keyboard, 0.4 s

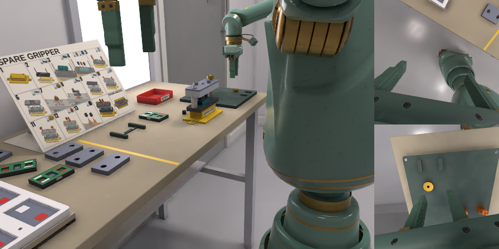R 179 316 1402, 0 100 -1, -37 -1 -93, 38. L -83 78 532, 0 100 0, 26 0 97, 110. Base. Camera 400, -1 35 94, 100 4 0

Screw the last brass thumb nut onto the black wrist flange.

R> d9 f34 w15 q10
